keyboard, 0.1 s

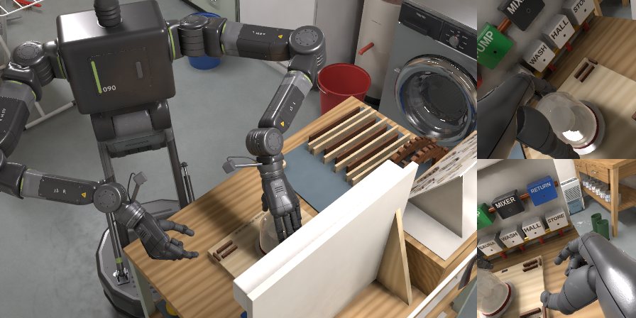R -140 1098 766, 80 57 18, 22 0 -98, 30, tips 15 16 124, 15 78 126, 7 44 74, -10 40 66, -21 39 60. L 65 1134 846, -1 100 0, -38 0 93, 96, tips 15 11 123, 21 -104 125, 4 -104 125, -13 -105 122, -28 -101 104. Base. Camera 2107, -2 72 69, 100 2 0

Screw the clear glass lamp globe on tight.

L> s2 q12
